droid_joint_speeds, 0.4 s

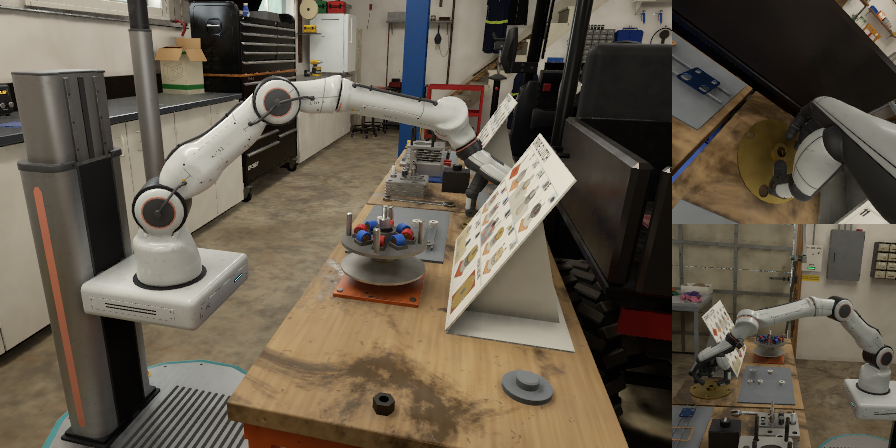R joints -24 42 59 -34 53 20, 816 294 12, 0 0 -100, 100 -1 0, 27, tips 23 33 155, 23 100 156, 9 62 106, -14 57 93, -30 55 84. Torso joints 317. Base. Camera 718 -954 419, -23 91 -33, 97 25 1

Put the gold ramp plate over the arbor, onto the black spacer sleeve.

[0.00, 0.01, 0.04, 0.00, -0.05, 0.04, 0.81, 0.000, 0.000, 0.000, 0.000, 0.000, 0.000, 0.000, 0.000, 0.000, 0.000, 0.000, 0.000, 0.000, 0.000, 0.000, 0.000, 0.000, 0.000, 0.000]
